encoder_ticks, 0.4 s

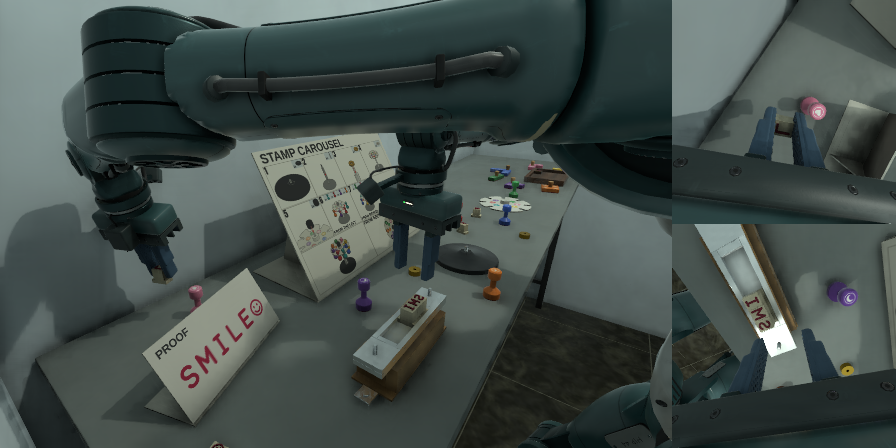R joints 75 -7 -89 94 -105 94 7, 311 128 116, 0 0 -100, 100 5 0, 40. L joints 88 48 -107 48 -66 67 123, 597 428 97, 16 -20 -97, -79 -61 0, 19. Torso joints 431. Base. Camera 14 505 374, 74 -57 -37, -62 -79 -2
2903,1968,1040,3117,858,3117,2131,40,3044,2590,836,2594,1299,2806,3442,19,431,0,0,2048

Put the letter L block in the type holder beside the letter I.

2908,2168,1084,3178,872,3129,2279,40,3111,2613,872,2738,1280,2972,3083,8,430,0,0,2048
